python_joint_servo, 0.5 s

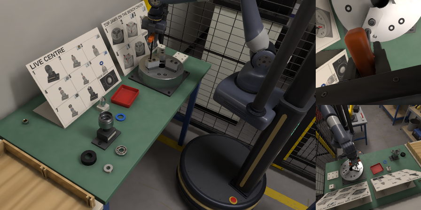R joints -33 40 67 0 72 96, 500 290 227, 0 0 -100, -89 -45 0, 20. Torso joints 529. Base. Camera -291 1123 863, 47 -57 -67, -70 -71 11
arm.servo_j([-0.581, 0.706, 1.169, 0.004, 1.265, 1.684])
arm.gripper.move(0.020)
torso.move(0.529)
base.move(0.000, 0.000, 0.000)

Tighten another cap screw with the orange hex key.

arm.servo_j([-0.570, 0.691, 1.194, 0.001, 1.259, 0.514])
arm.gripper.move(0.000)
